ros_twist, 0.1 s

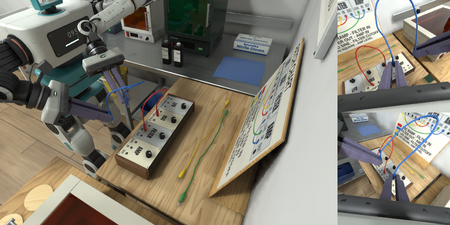R 485 -223 226, 52 57 -64, 74 -67 0, 10. L 482 -129 222, 71 -30 -64, -39 -92 0, 10. Base. Camera 884 -512 657, -38 62 -69, 87 48 -4

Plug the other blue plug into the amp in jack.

right_twist: {linear: {x: 0.016, y: 0.004, z: -0.115}, angular: {x: 0.00, y: 0.00, z: 0.08}}
right_gripper: {position: 0.000}
left_twist: {linear: {x: 0.006, y: -0.015, z: -0.118}, angular: {x: 0.04, y: 0.00, z: 0.24}}
left_gripper: {position: 0.000}
cmd_vel: {linear: {x: 0.000, y: 0.000}, angular: {z: 0.00}}
